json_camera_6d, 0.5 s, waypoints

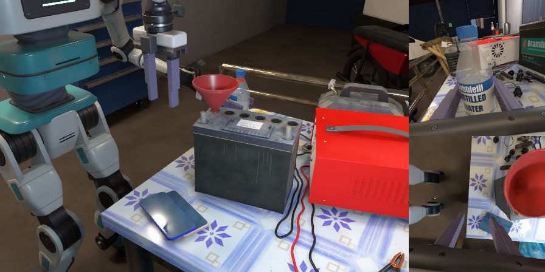R -102 -94 887, 0 88 48, 78 30 -54, 60. L 140 -109 1239, 81 42 -42, -58 40 -72, 66. Camera 590, 0 -87 -48
{"right": {"position": [-0.102, -0.094, 0.887], "rotation": [0.621, -0.381, 0.685, 0.784, 0.298, -0.545], "gripper": 0.060}, "left": {"position": [0.140, -0.109, 1.239], "rotation": [0.136, -0.816, -0.562, -0.575, 0.397, -0.715], "gripper": 0.066}}

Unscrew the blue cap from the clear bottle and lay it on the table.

{"right": {"position": [-0.102, -0.095, 0.887], "rotation": [0.621, -0.382, 0.685, 0.784, 0.298, -0.545], "gripper": 0.060}, "left": {"position": [0.024, -0.028, 1.093], "rotation": [0.104, -0.797, -0.595, -0.791, 0.297, -0.536], "gripper": 0.056}}
